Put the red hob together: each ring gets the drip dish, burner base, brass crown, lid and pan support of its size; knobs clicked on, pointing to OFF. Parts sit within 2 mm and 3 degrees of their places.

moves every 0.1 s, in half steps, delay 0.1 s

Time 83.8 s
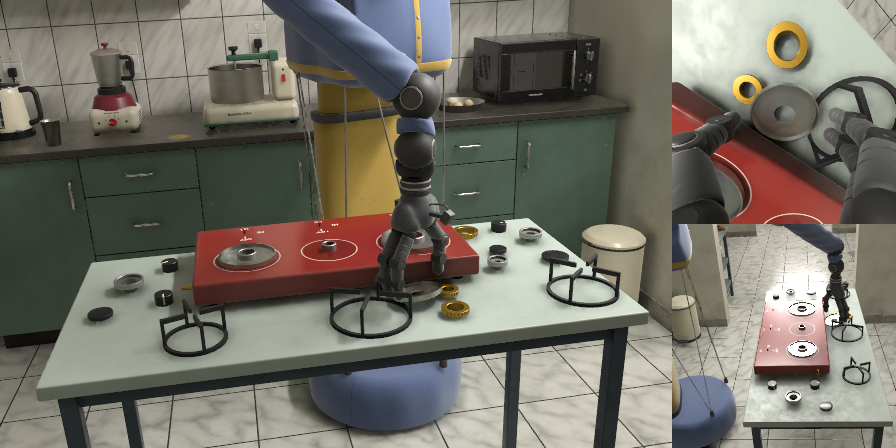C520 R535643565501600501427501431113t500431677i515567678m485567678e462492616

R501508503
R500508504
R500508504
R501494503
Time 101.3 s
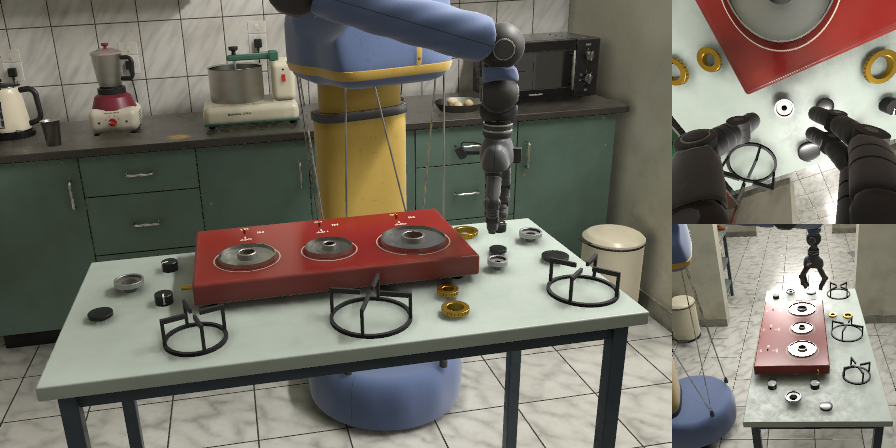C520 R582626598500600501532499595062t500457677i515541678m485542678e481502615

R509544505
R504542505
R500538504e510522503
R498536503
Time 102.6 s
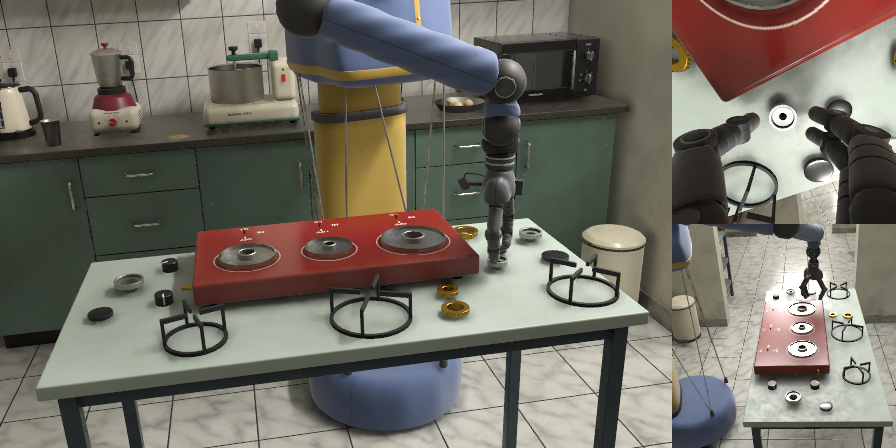C520 R583642599500600500535500594062t500457677i515541678m485542678e485512616

R500514496
R501514498
R500516500
R502516501
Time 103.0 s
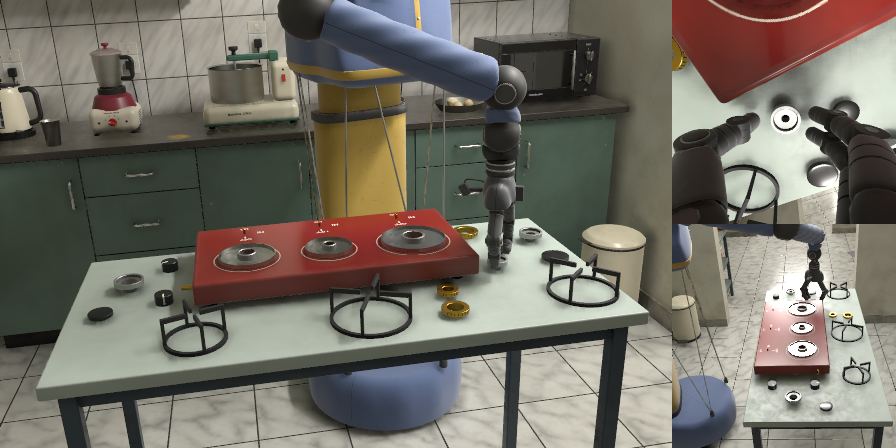C520 R583646598500600500535499594062t500457677i515541678m485542678e486514616

R501514503
R501510503
R499504502
R501500503
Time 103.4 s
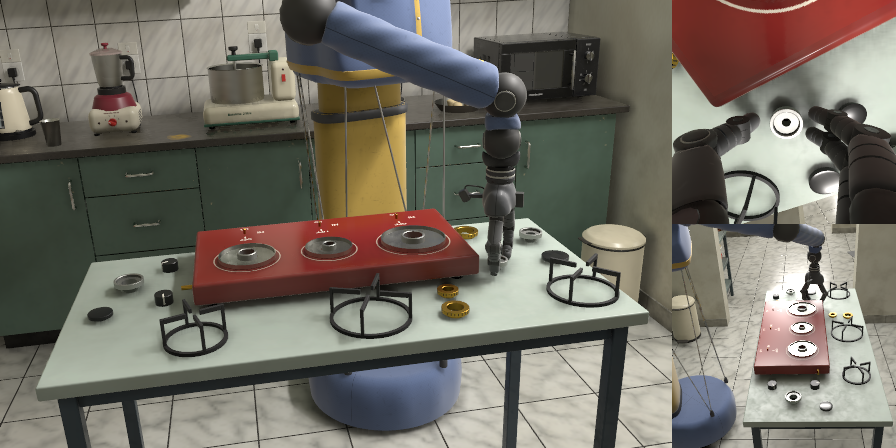C520 R583649597500600500535500594062t500457677i515541678m485542678e487516617

hold
hold
Rt500504500i500496500m500496500
Rt500512500i500488500m500488500
Rt500512500i500488500m500488500
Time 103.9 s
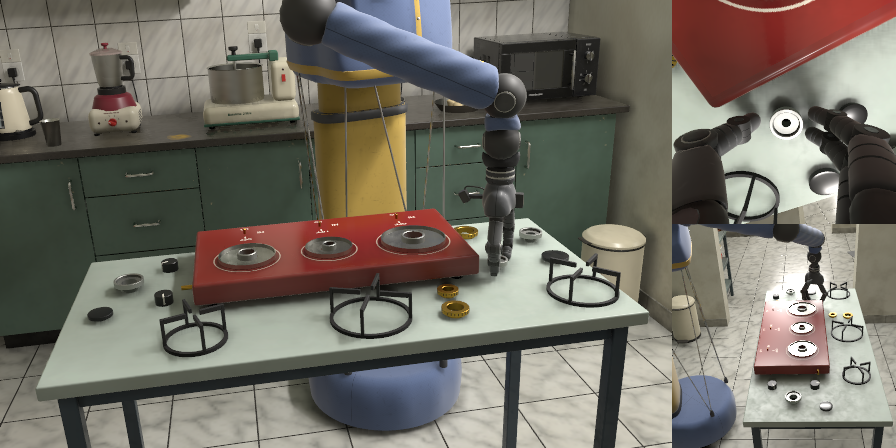C520 R583649598500600500535500594058t500459677i515540678m485540678e487517617

Rt500512500i500488500m500488500
Rt500505500i500497500m500497500
Rt500503499i500497499m500498499
Rt500507497i500495498m500495498
Rt500509497i500493498m500493498
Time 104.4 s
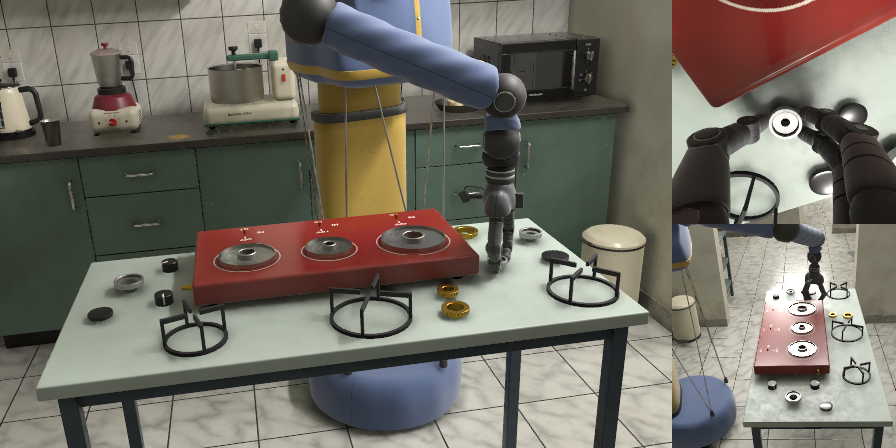C520 R583649597500600500535500594037t500470677i515529678m485530678e487516617

hold
Ri500493498m500492498
Rt500509497
Rt500509498
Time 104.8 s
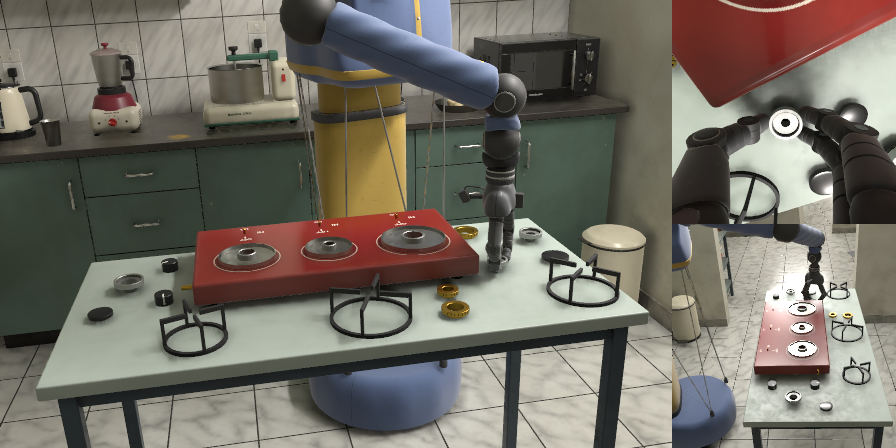C520 R583649597500600500535500594035t500471676i515528678m485529678e487517617

hold
hold
R499492502
R499486502
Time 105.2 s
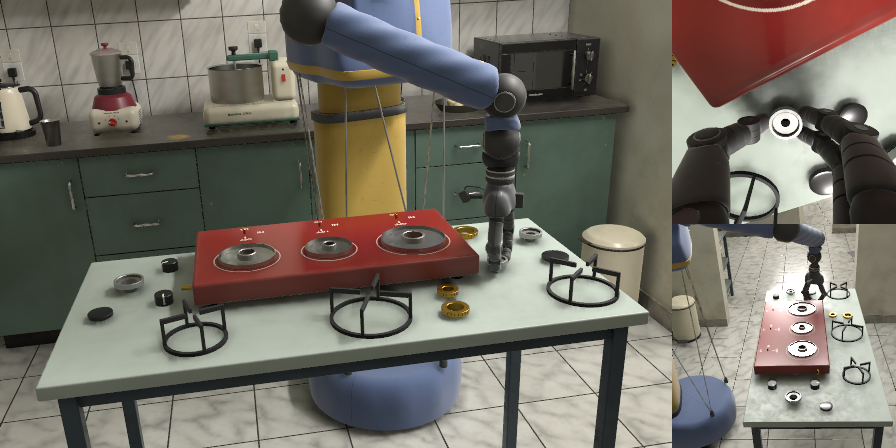C520 R583649597500600500535500594035t500471676i515528678m485528678e487517617

R501478503
R503468504
R501456503
R501446503e496470495
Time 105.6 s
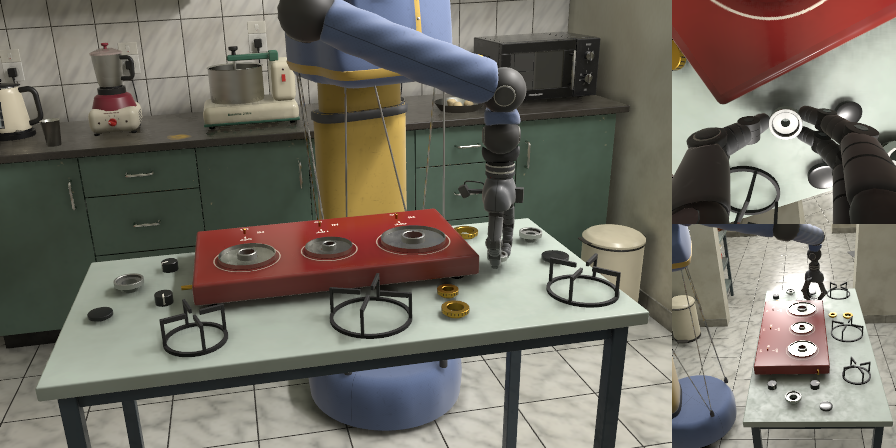C520 R583645597501600500535500594035t500471676i515528678m485528678e486514616

R501436503e498462495
R501426503
R491420504502502501500
R478424506502504501500
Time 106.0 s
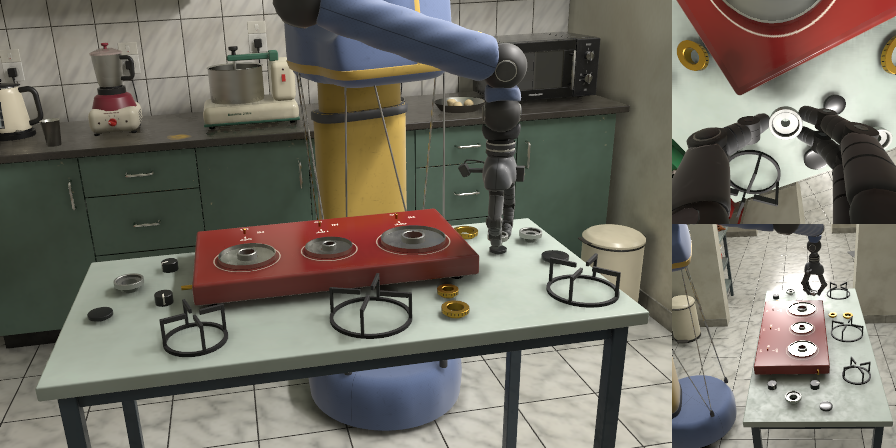C520 R583633597501600500535500594035t500471676i515528678m485528678e484506615

R456442505501506503500e460458498
R438462504499508502500e448448498
R426482502500508500500e437460501
R418494502502508501500
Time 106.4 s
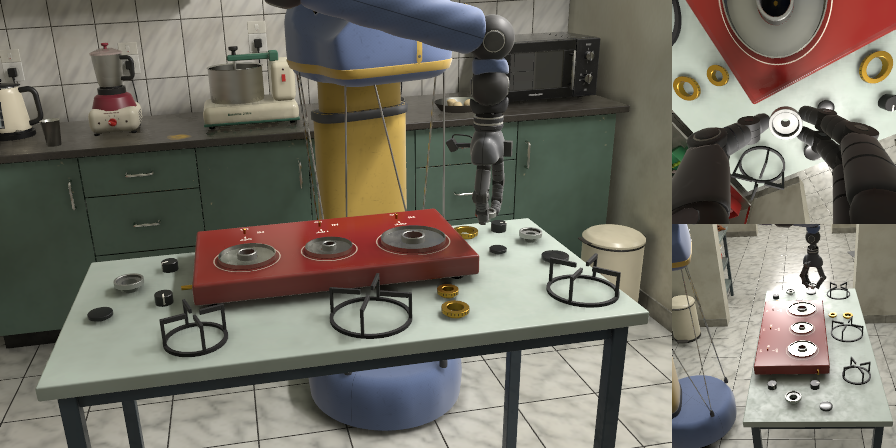C520 R576621598500600500538500593035t500471676i515528678m485528678e474496615

R419494501502508501500
R419504505502508501500
R421496502500508500500
R420496503499508502500
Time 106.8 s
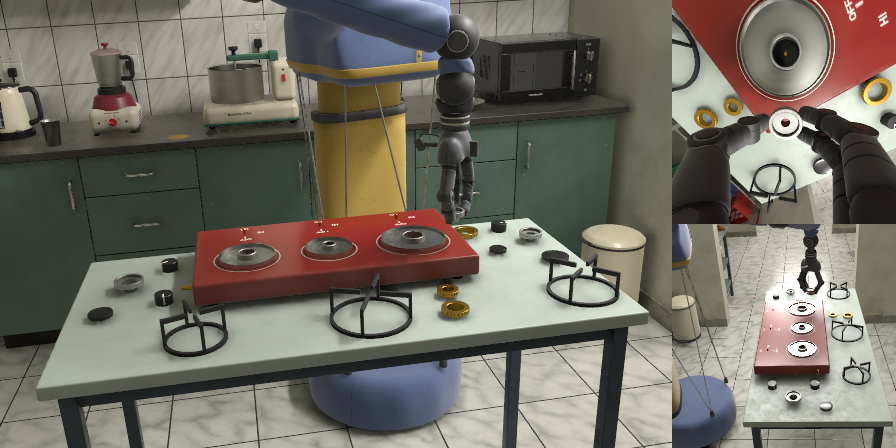C520 R557620599500600500544500590035t500471676i515528678m485528678e458494617

R419496505501508503500
R417498504502508501500e428496517
R418498502500508500500
R418498502500508500500
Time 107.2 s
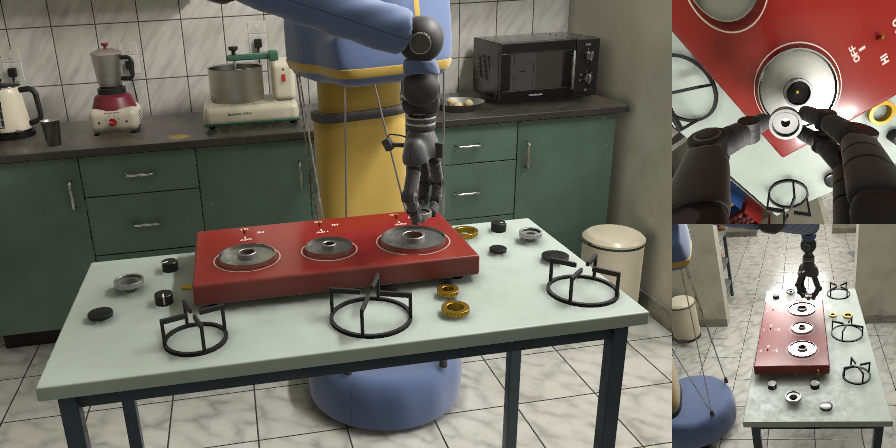C520 R539620599500600500549500587035t500471676i515528678m485528678e442493621

R418496500500508500500
R417496501501508503500
R417496501501508503500
R417496504500508500500e430494532
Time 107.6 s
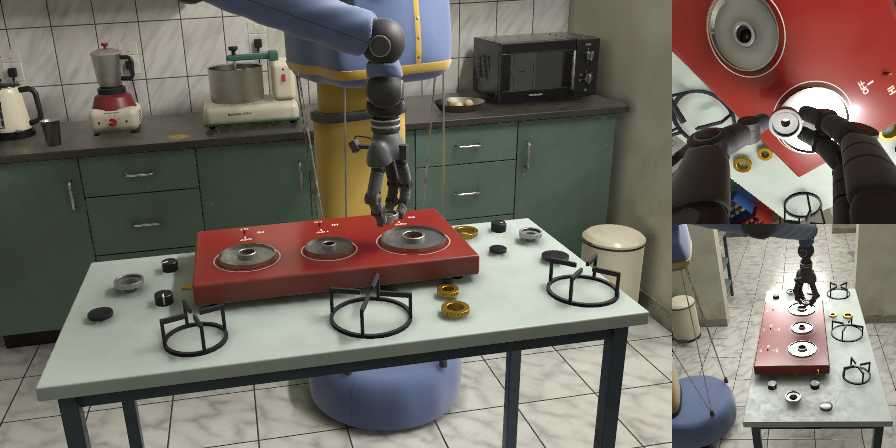C520 R521620599500600500554500584035t500471676i515528678m485528678e426493627

R417496504500506500500
R420496503
R425500504
R431504500499502502500
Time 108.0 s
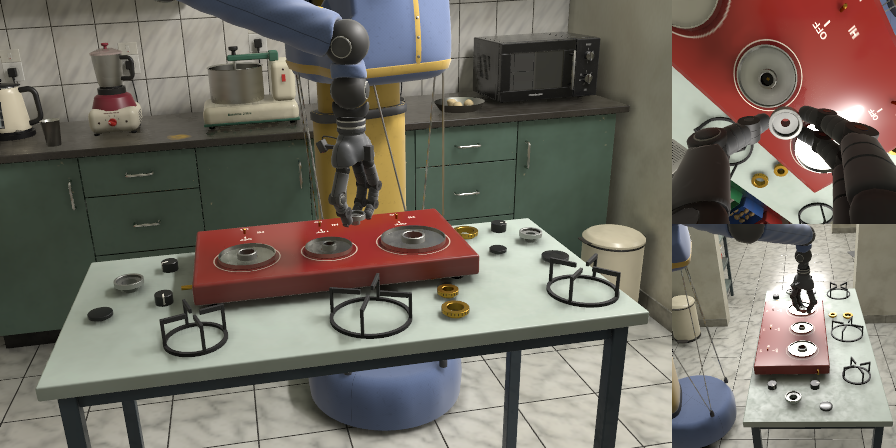C520 R504620600500600500558500582035t500471676i515528678m485528678e411492635

R445514499
R462524502
R480528503
R492526502
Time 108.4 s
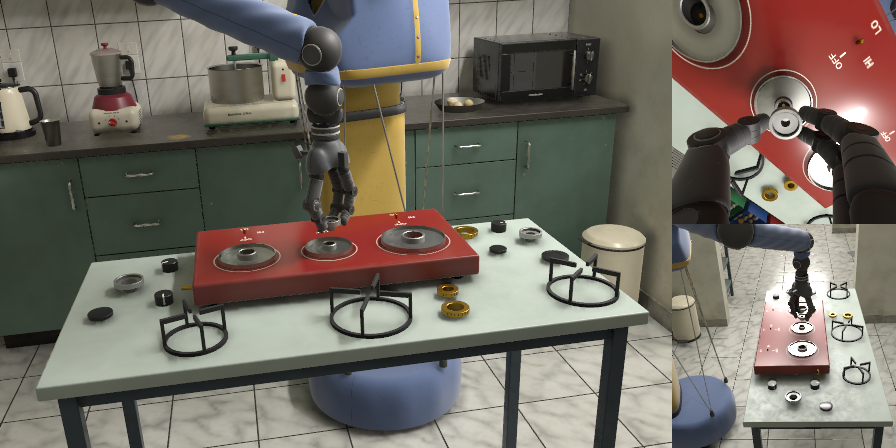C520 R492624600500600500559500581035t500471676i515528678m485528678e402494640

R499518502
R501510503500500500500
hold
hold
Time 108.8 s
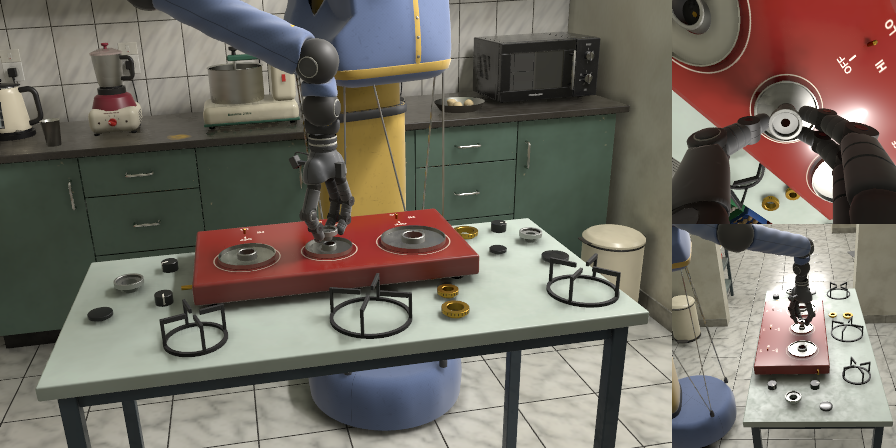C520 R490628600499600500559500581035t500471676i515528678m485528678e402496640

hold
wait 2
R503498504
R503502504
R503504504
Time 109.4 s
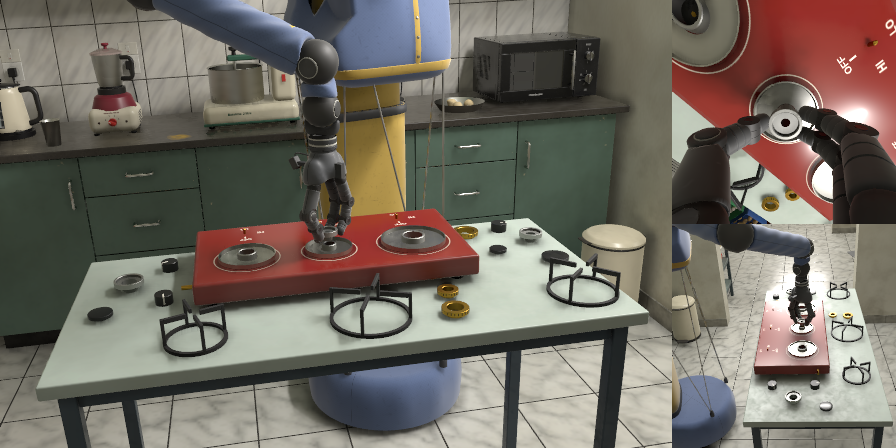C520 R490628600499600500559500581035t500471676i515528678m485528678e402496640

R503502504
R503502504
R503502504
hold
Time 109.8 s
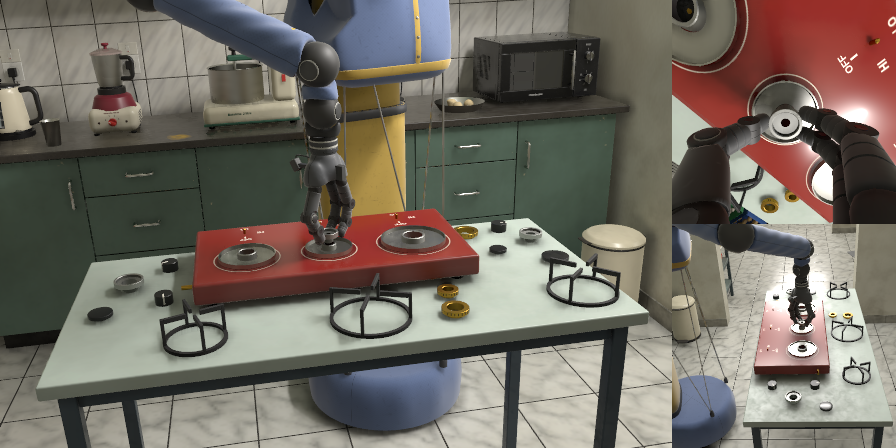C520 R491630600499600500559500581035t500471676i515528678m485528678e403497640

hold
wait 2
R501500503
R501502503
R498504503
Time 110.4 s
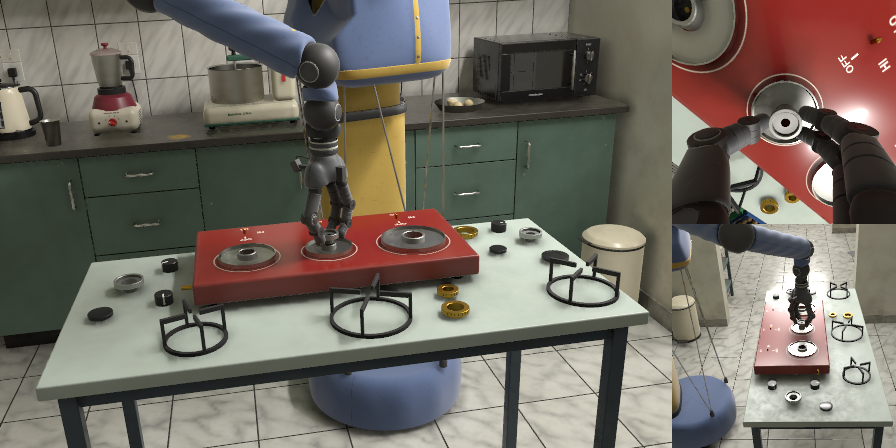C520 R491630600499600500559500581035t500471676i515528678m485528678e403497640

R498504503
R500504504
R501504503
R503504504
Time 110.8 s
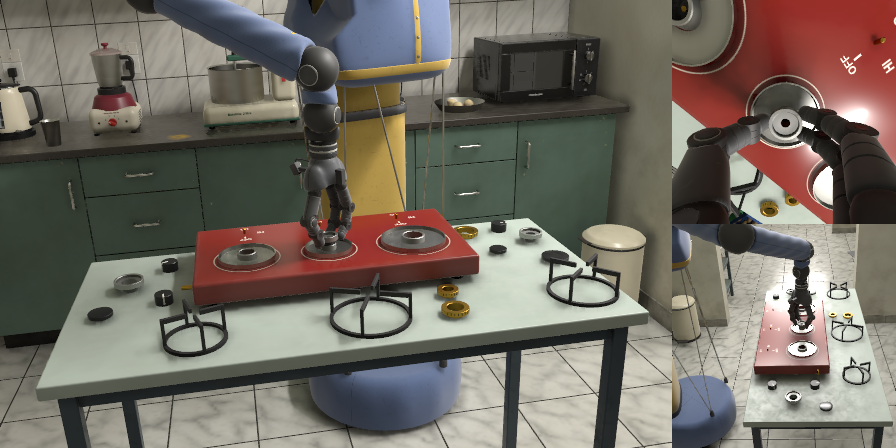C520 R490632600499600500559500581034t500471676i515528678m485528677e403498640

R503504504
R503502504
R501502503
R501504503
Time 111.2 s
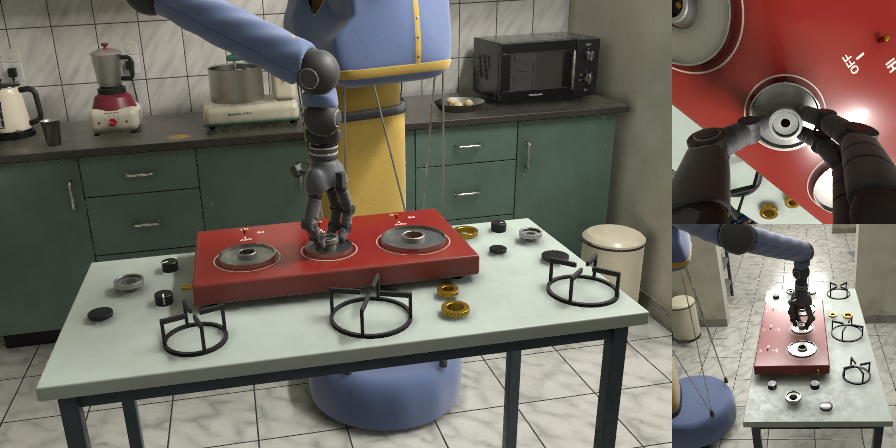C520 R491633600499600500559500581034t500471676i515528677m485528677e403499640

hold
R500500504
hold
hold
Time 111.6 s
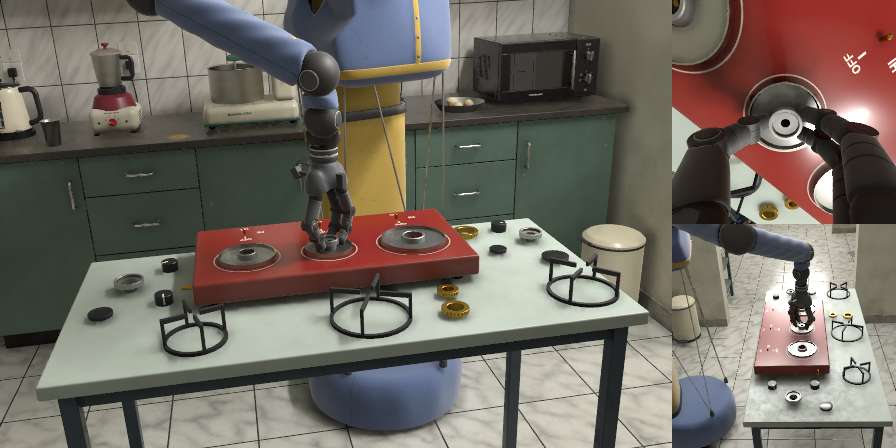C520 R491634600499600500559500581034t500471676i515528677m485528677e403499639

R501496503
hold
hold
hold
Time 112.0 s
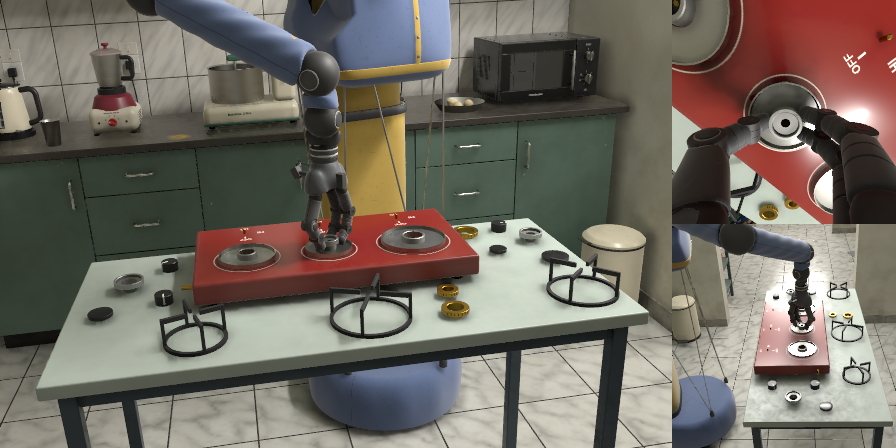C520 R491634600499600500559500581034t500471676i515528677m485528677e403499639

hold
Rt500509497i500494499m500494499
Rt500505499i500497500m500497500
Rt500501500i500499500m500499500
R500498504t500498500i500501500m500501500
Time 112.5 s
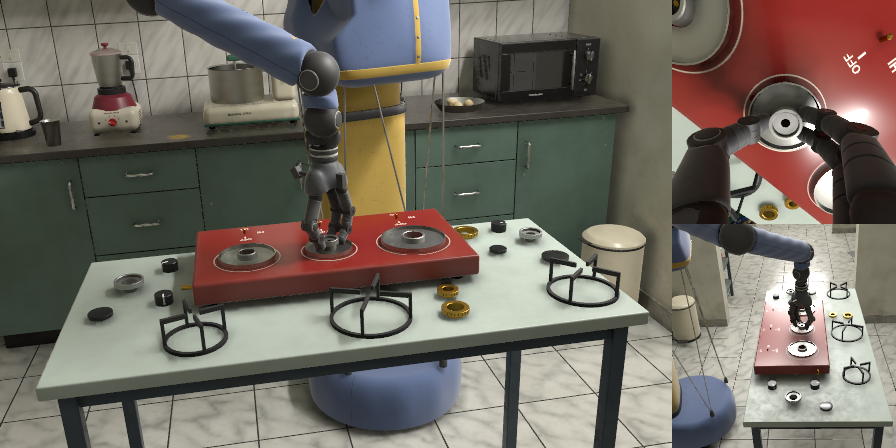C520 R491634600499600500559500581035t500471676i515528678m485528678e403499639

Rt500497500i500502500m500502500
Rt500496500i500504500m500504500
Rt500493500i500507500m500507500
Rt500491500i500510500m500509500
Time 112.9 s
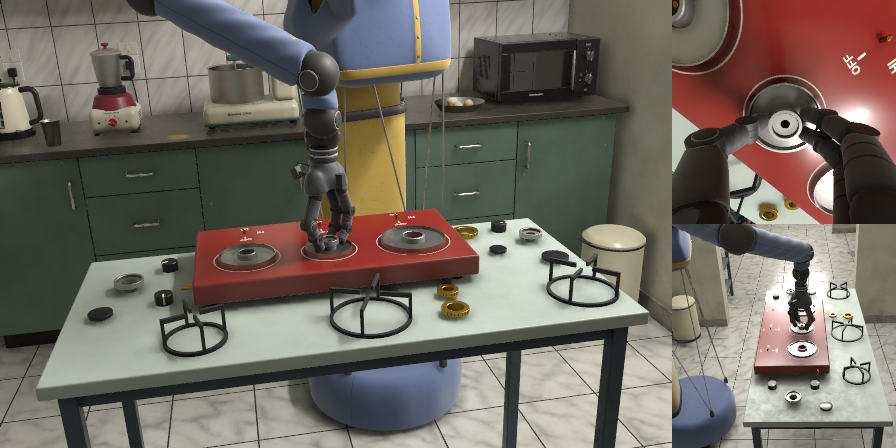C520 R490634600499600500559500581039t500468677i515530678m485530678e403499640

hold
Rt500496500
Rt500496500i500504500m500503500
Rt500496500i500504500m500503500
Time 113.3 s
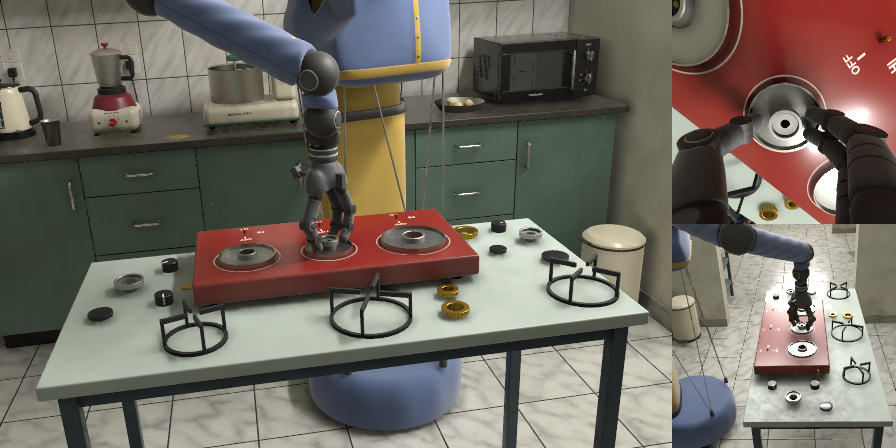C520 R491634600499600500559500581055t500461676i515538677m485538678e403499640

Rt500495500i500505500m500504500
Ri500505501
Rt500494501i500505501m500504501
Ri500506501m500504501
Rt500494501m500505501
R501498503t500493501i500506501
R501496503
R501488503i500507502
R501480503t500493501
R501470503t500494501m500502500
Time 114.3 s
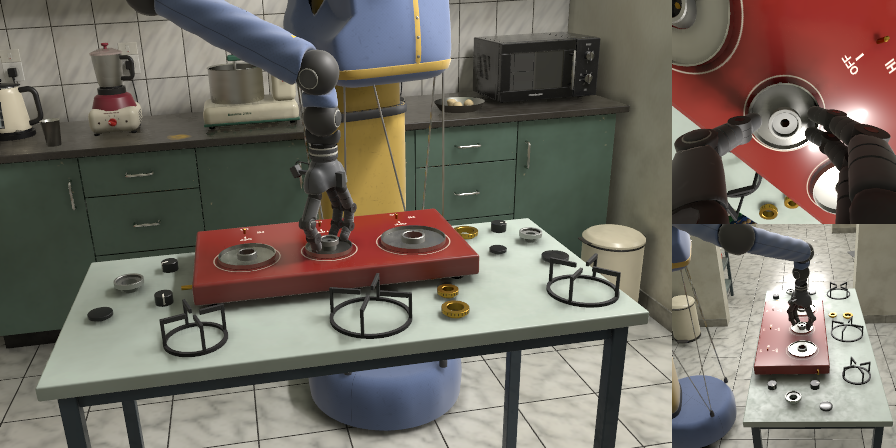C520 R490633600499600500559500581061t500458676i515541678m485542678e403499640

R503460502t500502500i500498499m500498500
R502462501t500504500i500496499
R501480503i500496499m500497500
Rt500503500
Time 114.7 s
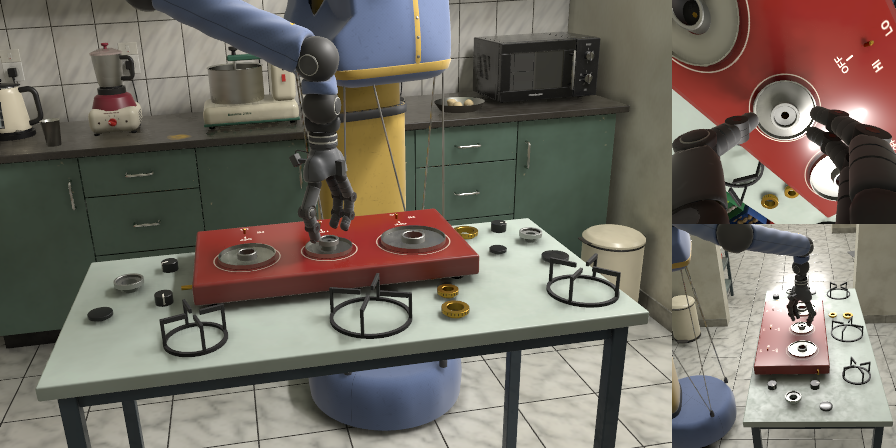C520 R491627600500600500559500581066t500454677i515544679m485543679e401496641

hold
hold
R503484504t500494500i500505500m500506500
R506470506
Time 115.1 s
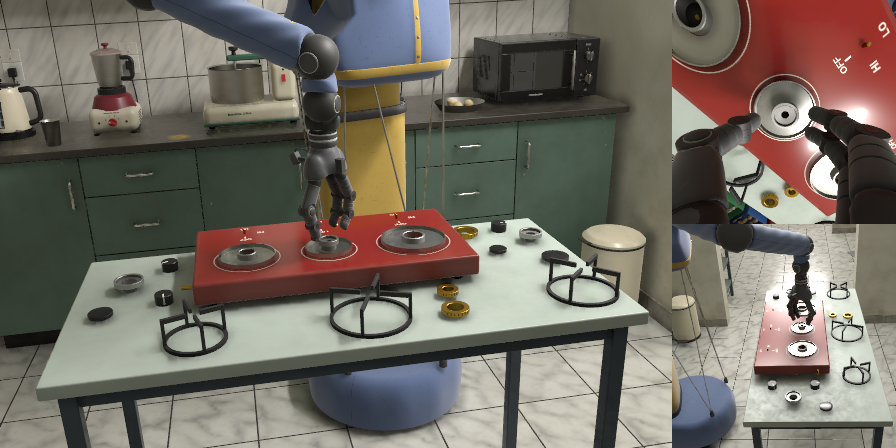C520 R491626600499600500559500581060t500458677i515541678m485541679e401496641

R524466511
R547474519
R570484526
R588494531
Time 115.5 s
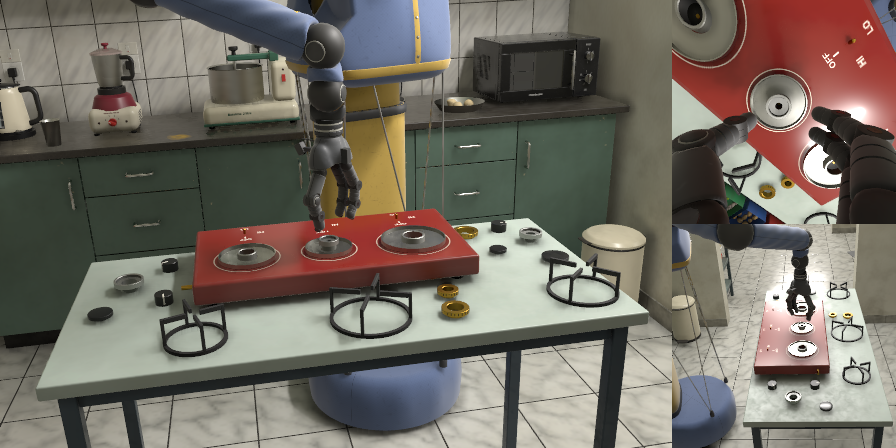C520 R495621602500600500559500581071t500452677i515546678m485546679e403495639

R596498533e571502459
R594498532e573498460
R594496532e572500465
R593498534e574510466
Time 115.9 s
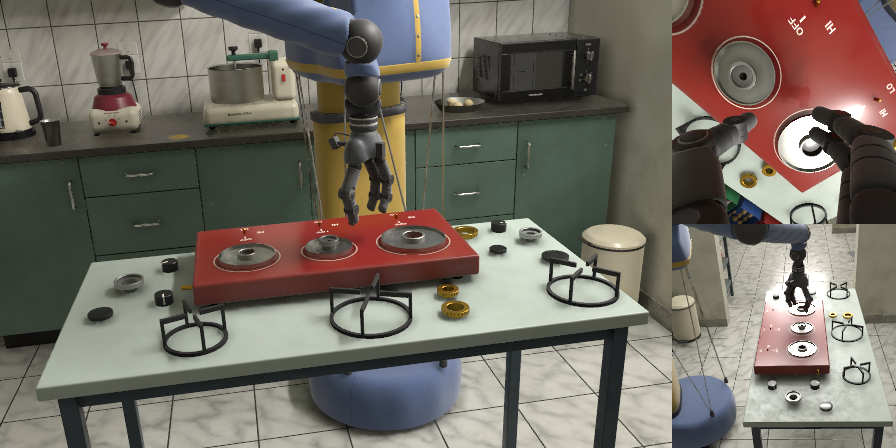C520 R515620607499600500559500581071t500452677i515546678m485546679e418495630

R597492531e578504468
R594498532e578510471
R595490530e581506474
R594496532e580510476
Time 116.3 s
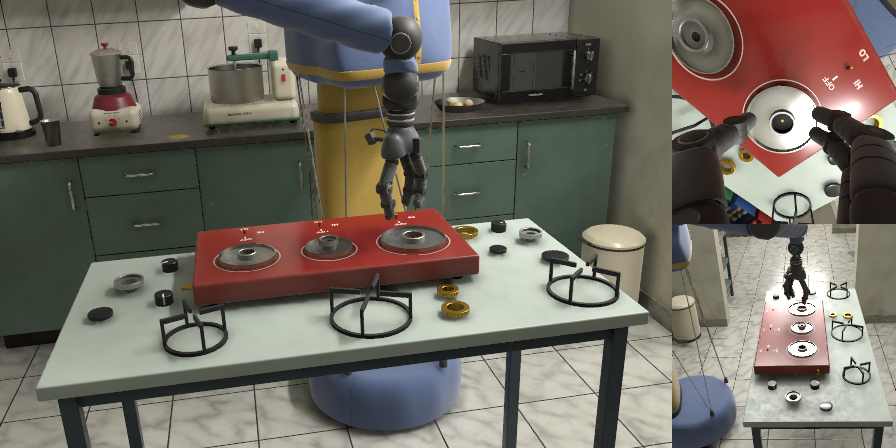C520 R534620613499600500559500581071t500452677i515546678m485546679e435496623

R594494532e582508480
R594500537e591496480
R596492533499500497500
R592500536e596484485
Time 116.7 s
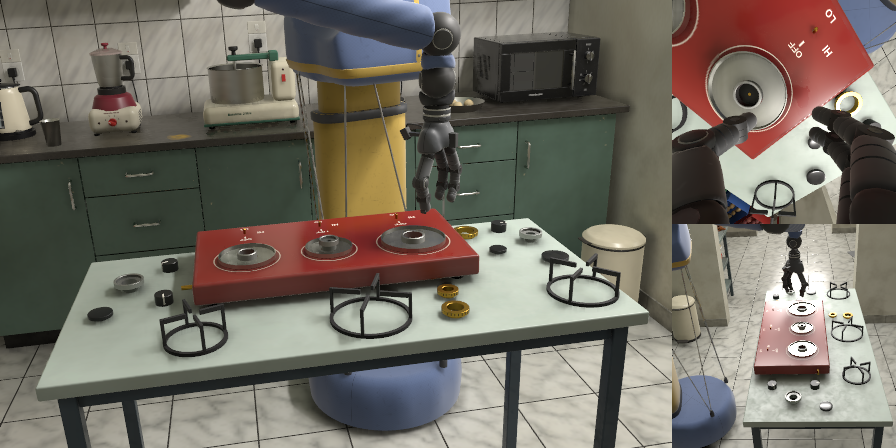C520 R555619619499600500559500581072t500452677i515546678m485546679e455496617

R592496533e593488490
R593496534e592502495
R593496534e591510498
R591502535e587514501
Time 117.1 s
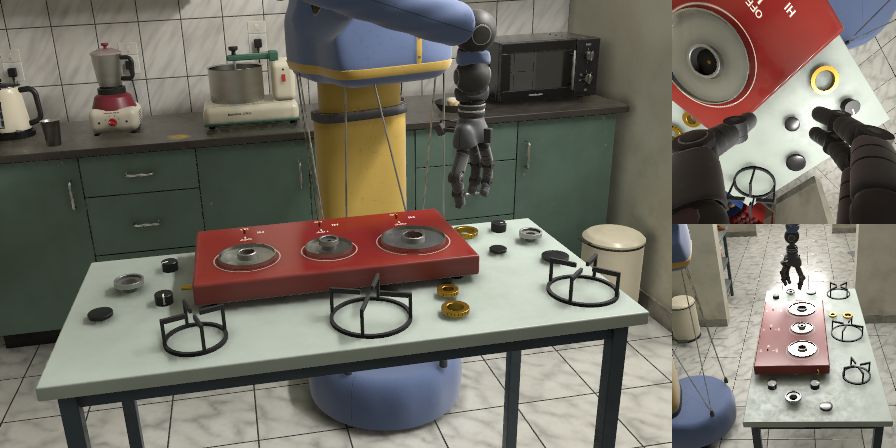C520 R572620625500600500559500581072t500452677i515546678m485546679e476494615

R590500536e589514504
R590496536
R592494536
R588508536
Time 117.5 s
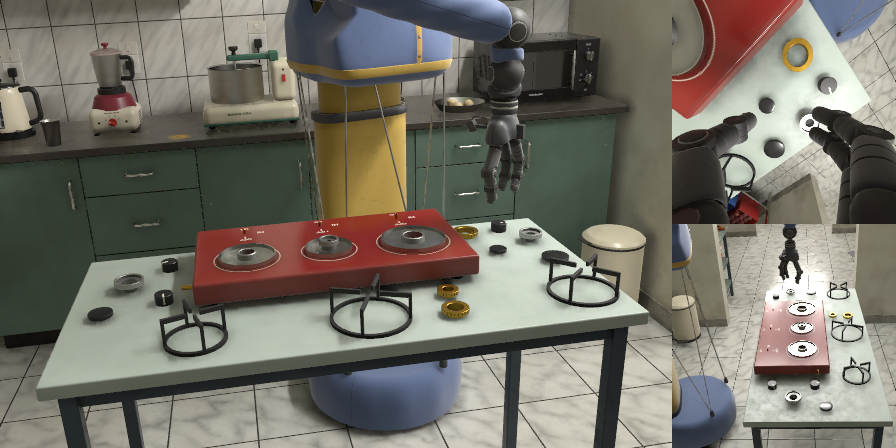C520 R594619632500600500559500581072t500452677i515546678m485546679e495495615

R577528527
R560556520e565540516
R534572510
R511570504
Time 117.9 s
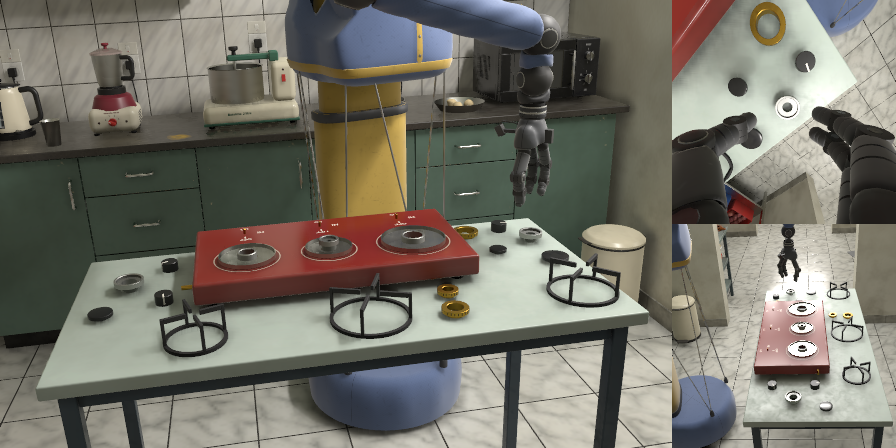C520 R610626637499600501559500581072t500452677i515546678m485546678e512501618

R498560503
R496544503
R499530502498498499500
R502516501
